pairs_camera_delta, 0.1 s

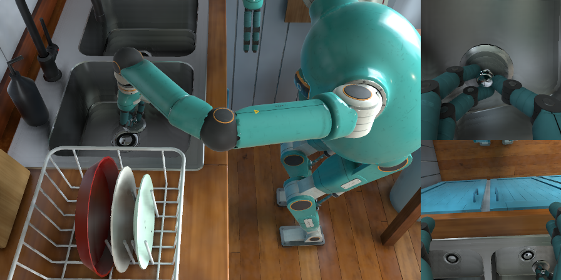R 109 -309 1124, 0 60 80, -2 80 -60, 126, tips 0 -75 146, 12 74 147, -12 74 147. L -227 -55 1162, -13 57 81, -35 74 -57, 3, tips 0 9 144, 12 -19 147, -12 -3 144. Camera 1775, 0 -60 -80

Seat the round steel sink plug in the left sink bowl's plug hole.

R: position x=+0 y=+0 z=+0 rotation rx=-0.1 ry=+0.0 rz=-0.1 | L: position x=-28 y=+15 z=+39 rotation rx=+0.0 ry=-0.4 rz=+0.3 grip=-3 thumb thumb_x=+0 thumb_y=-17 thumb_z=-9 index index_x=+0 index_y=+26 index_z=-12 middle middle_x=+0 middle_y=+1 middle_z=+0
